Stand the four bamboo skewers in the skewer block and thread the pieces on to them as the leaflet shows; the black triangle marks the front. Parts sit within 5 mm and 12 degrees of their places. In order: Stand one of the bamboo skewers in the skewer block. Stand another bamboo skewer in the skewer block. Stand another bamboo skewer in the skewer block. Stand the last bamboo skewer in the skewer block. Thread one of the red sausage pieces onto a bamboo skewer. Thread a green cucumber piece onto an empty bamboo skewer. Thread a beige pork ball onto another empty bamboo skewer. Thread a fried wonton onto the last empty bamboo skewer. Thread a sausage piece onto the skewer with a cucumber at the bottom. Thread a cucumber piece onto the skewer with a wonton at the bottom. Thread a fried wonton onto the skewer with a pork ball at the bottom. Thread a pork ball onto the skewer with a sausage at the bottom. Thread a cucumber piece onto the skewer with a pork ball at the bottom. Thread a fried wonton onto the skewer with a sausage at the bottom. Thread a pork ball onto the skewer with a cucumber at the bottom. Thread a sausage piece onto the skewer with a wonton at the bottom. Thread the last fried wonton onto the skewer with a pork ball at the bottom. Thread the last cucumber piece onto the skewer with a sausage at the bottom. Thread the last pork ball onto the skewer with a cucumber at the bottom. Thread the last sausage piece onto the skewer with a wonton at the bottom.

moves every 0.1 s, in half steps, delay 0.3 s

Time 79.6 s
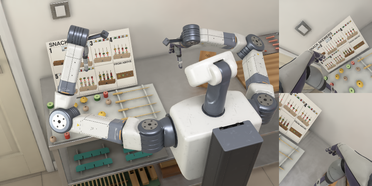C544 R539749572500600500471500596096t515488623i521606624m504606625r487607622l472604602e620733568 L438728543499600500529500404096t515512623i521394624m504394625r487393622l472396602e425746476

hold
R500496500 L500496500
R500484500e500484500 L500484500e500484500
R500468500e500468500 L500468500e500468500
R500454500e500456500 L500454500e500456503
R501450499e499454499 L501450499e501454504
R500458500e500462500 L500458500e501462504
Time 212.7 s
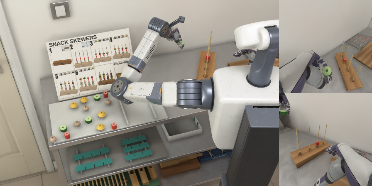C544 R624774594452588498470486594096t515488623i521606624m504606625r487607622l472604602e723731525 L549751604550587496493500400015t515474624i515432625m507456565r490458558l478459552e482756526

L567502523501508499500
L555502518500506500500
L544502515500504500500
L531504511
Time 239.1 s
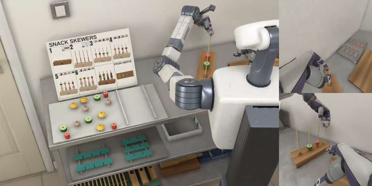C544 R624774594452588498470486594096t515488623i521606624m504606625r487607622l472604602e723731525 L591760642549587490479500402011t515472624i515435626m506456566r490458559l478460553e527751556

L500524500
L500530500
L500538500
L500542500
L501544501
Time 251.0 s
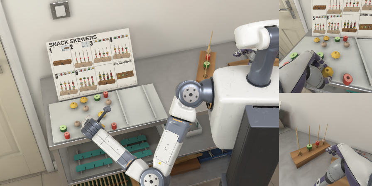C544 R624774594452588498470486594096t515488623i521606624m504606625r487607622l472604602e723731525 L450805516535587536572500430015t515475624i515434626m506457574r490460566l479461560e511779429

Lm500500497r500500497
Lm500500497r500500497l501499498
Lm500500497r500499498
Lm500500497r500499498l500499498
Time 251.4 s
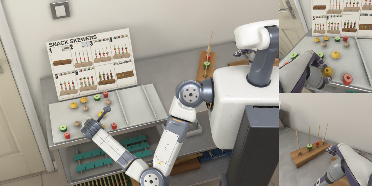C544 R624774594452588498470486594096t515488623i521606624m504606625r487607622l472604602e723731525 L450805516535587536572500430015t515475624i515435625m506457572r490460564l479461557e511779429

L500496500
L499494501
L499490501
L500490503
L499490504
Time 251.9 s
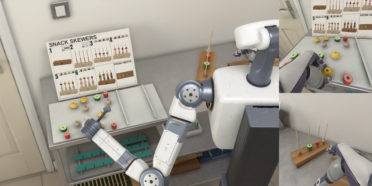C544 R624774594452588498470486594096t515488623i521606624m504606625r487607622l472604602e723731525 L450805516535587536572500430015t515475624i515435625m506456568r490459561l479460555e511779429

L497492506
L499494504
hold
hold
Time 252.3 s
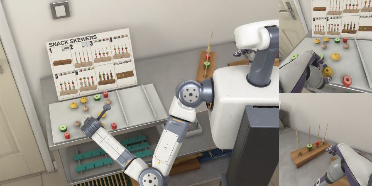C544 R624774594452588498470486594096t515488623i521606624m504606625r487607622l472604602e723731525 L449803517535587536572500430015t515475624i515435625m506456567r490459560l478460554e510778429

hold
L500490500
L501480501
L504468501
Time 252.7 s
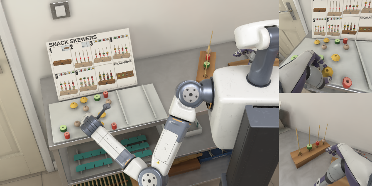C544 R624774594452588498470486594096t515488623i521606624m504606625r487607622l472604602e723731525 L449802517535587536572500430015t515475624i515435625m506456567r490459560l478460554e509778429

L506460503
L509454514500502500500
L515452528500506500500
L522450549500508500500
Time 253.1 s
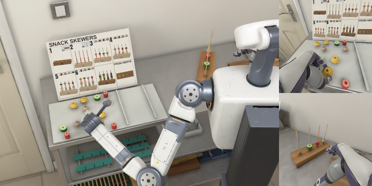C544 R624774594452588498470486594096t515488623i521606624m504606625r487607622l472604602e723731525 L450797518535587536572500430015t515475624i515435625m506456567r490459560l478460554e508777428

L528448569499510499500
L534450580500512500500
L538456584500512500500
L542460583500512500500
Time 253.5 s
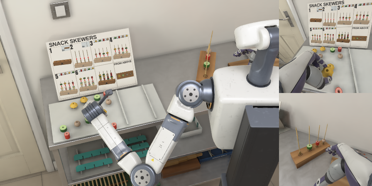C544 R624774594452588498470486594096t515488623i521606624m504606625r487607622l472604602e723731525 L454786525536587534569500427015t515475624i515435625m506456567r490459560l478460554e502774430

L545464577501512499500
L546466573500510500500
L545466572500510500500
L546470573501510499500
